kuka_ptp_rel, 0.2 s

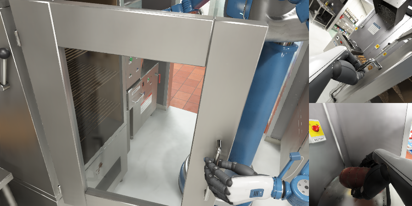R joints -2 53 0 64 -14 -68 152, 498 -1054 1087, 43 -62 -66, -69 -69 21, 81, tips 20 14 177, 30 115 178, 5 116 178, -18 113 173, -39 113 155. L joints -8 50 5 67 -31 58 155, 616 584 1156, 28 -95 -15, -96 -28 -1, 0, tips 20 -66 173, 28 -76 179, 6 -69 177, -18 -75 173, -39 -86 155. Torso joints 739. Camera 1022 1046 1784, -31 -76 -57, -94 35 4

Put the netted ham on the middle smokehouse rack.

R: PTP_REL {A1 -2.73, A2 0.69, A3 1.39, A4 3.24, A5 0.96, A6 -1.73, A7 0.07}
R: GRIP(66.3)
L: PTP_REL {A1 0.07, A2 -0.02, A3 -0.05, A4 -0.07, A5 -0.02, A6 0.02, A7 -0.01}
L: GRIP(0.6)
